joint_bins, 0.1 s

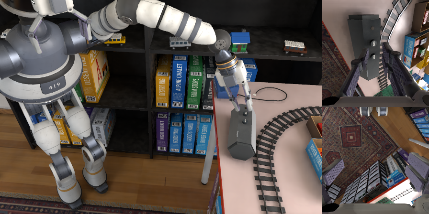R joints 170 8 92 80 -38 -106 81, 281 15 349, 0 0 -100, 0 100 0, 120. L joints 151 -3 -43 72 50 -42 -106, 603 436 124, 44 21 -88, 72 50 48, 28. Torso joints 355. Camera 930 -184 675, -58 48 -66, 63 77 0

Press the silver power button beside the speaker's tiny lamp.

128 128 128 128 128 128 128 255 124 129 125 120 125 124 133 18 128
